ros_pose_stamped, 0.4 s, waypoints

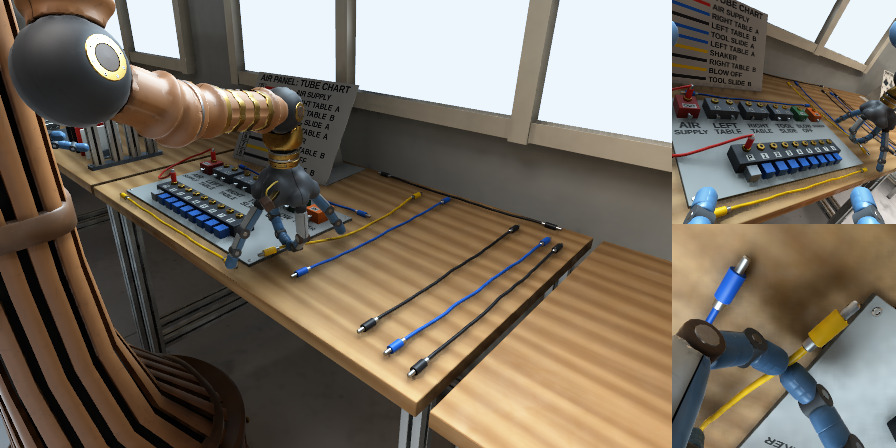R 310 -319 31, 0 0 -100, 19 98 0, 0, tips 0 -9 164, 127 0 172, 0 9 165, -129 0 171. L 122 296 245, 84 -55 2, -19 -26 95, 195, tips 0 110 179, 110 0 179, 0 -109 179, -109 0 179. Camera -220 -1006 505, 63 64 -44, 72 -70 0
right_pose: {position: {x: 0.3100, y: -0.3187, z: 0.0306}, orientation: {x: -0.095, y: -0.995, z: 0.000, w: 0.000}}
right_gripper: {position: 0.0000}
right_thumb: {thumb_x: 0.0000, thumb_y: -0.0091, thumb_z: 0.1644}
right_index: {index_x: 0.1267, index_y: -0.0003, index_z: 0.1716}
right_middle: {middle_x: -0.0002, middle_y: 0.0095, middle_z: 0.1645}
right_ring: {ring_x: -0.1286, ring_y: 0.0004, ring_z: 0.1706}
left_pose: {position: {x: 0.1217, y: 0.2961, z: 0.2446}, orientation: {x: 0.664, y: 0.228, z: 0.438, w: 0.562}}
left_gripper: {position: 0.1954}
left_thumb: {thumb_x: 0.0000, thumb_y: 0.1098, thumb_z: 0.1786}
left_index: {index_x: 0.1101, index_y: 0.0000, index_z: 0.1786}
left_middle: {middle_x: 0.0000, middle_y: -0.1094, middle_z: 0.1794}
left_ring: {ring_x: -0.1093, ring_y: 0.0000, ring_z: 0.1793}

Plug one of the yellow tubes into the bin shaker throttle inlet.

right_pose: {position: {x: 0.3094, y: -0.3191, z: 0.0152}, orientation: {x: -0.095, y: -0.995, z: 0.000, w: -0.001}}
right_gripper: {position: 0.0001}
right_thumb: {thumb_x: 0.0000, thumb_y: -0.0037, thumb_z: 0.1598}
right_index: {index_x: 0.1217, index_y: -0.0003, index_z: 0.1745}
right_middle: {middle_x: -0.0003, middle_y: 0.0017, middle_z: 0.1589}
right_ring: {ring_x: -0.1210, ring_y: 0.0004, ring_z: 0.1740}
left_pose: {position: {x: 0.1218, y: 0.2960, z: 0.2446}, orientation: {x: 0.663, y: 0.228, z: 0.437, w: 0.563}}
left_thumb: {thumb_x: 0.0000, thumb_y: 0.1103, thumb_z: 0.1787}
left_index: {index_x: 0.1102, index_y: 0.0000, index_z: 0.1785}
left_middle: {middle_x: 0.0000, middle_y: -0.1098, middle_z: 0.1792}
left_ring: {ring_x: -0.1099, ring_y: 0.0000, ring_z: 0.1795}
